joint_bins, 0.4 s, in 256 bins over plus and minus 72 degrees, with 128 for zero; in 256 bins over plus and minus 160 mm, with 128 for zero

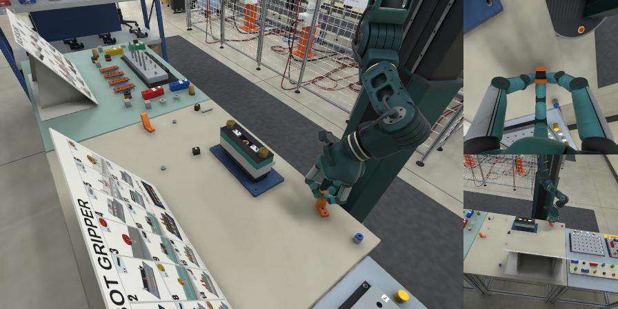R joints -74 6 80 -39 -93 -79, 234 306 56, 0 0 -100, -90 44 0, 9, tips 0 -18 152, 15 9 152, -3 2 145. Torso joints 842. Base. Camera 539 657 551, -13 -72 -68, -99 14 4

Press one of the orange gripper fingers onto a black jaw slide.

128 127 138 127 121 122 0 128 128 128 128 128 128 128 128 128 128 128 128 128
